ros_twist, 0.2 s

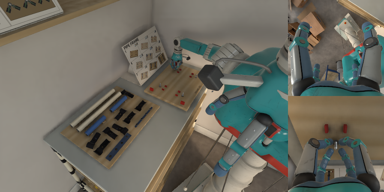R -230 -749 849, 0 0 -100, 91 -42 0, 21, tips 0 -18 123, 17 0 123, 0 17 124, -17 0 123. L 417 -16 1393, 0 0 -100, 0 -100 0, 126, tips 0 73 123, 73 0 123, 0 -73 123, -73 0 123. Base. Camera 627 -1 1616, -43 -58 -70, -81 59 0

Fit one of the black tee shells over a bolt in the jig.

right_twist: {linear: {x: -0.001, y: 0.001, z: 0.070}, angular: {x: 0.00, y: 0.00, z: 0.00}}
right_gripper: {position: 0.022}
right_thumb: {thumb_x: 0.000, thumb_y: 0.000, thumb_z: 0.000}
right_index: {index_x: 0.000, index_y: 0.000, index_z: 0.000}
right_middle: {middle_x: 0.000, middle_y: 0.000, middle_z: 0.000}
right_ring: {ring_x: 0.000, ring_y: 0.000, ring_z: 0.000}
left_twist: {linear: {x: 0.000, y: 0.000, z: 0.000}, angular: {x: 0.00, y: 0.00, z: 0.00}}
left_gripper: {position: 0.126}
left_thumb: {thumb_x: 0.000, thumb_y: 0.000, thumb_z: 0.000}
left_index: {index_x: 0.000, index_y: 0.000, index_z: 0.000}
left_middle: {middle_x: 0.000, middle_y: 0.000, middle_z: 0.000}
left_ring: {ring_x: 0.000, ring_y: 0.000, ring_z: 0.000}
cmd_vel: {linear: {x: 0.000, y: 0.000}, angular: {z: 0.00}}
